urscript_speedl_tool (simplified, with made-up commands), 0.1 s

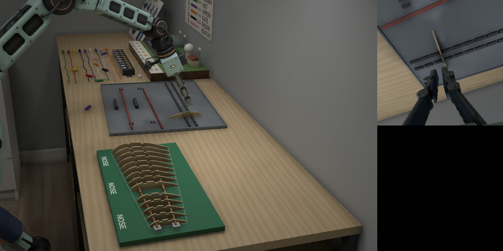R 17 602 1539, 40 91 9, -16 -3 99, 11. Base. Camera 1537, 1 42 91, 100 -3 0

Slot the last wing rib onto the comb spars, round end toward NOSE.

speedl(in_tool([0.022, 0.023, 0.059, 0.02, -0.01, -0.14]), a=5)
rq_move(235)
set_base([0.000, 0.000, 0.00])
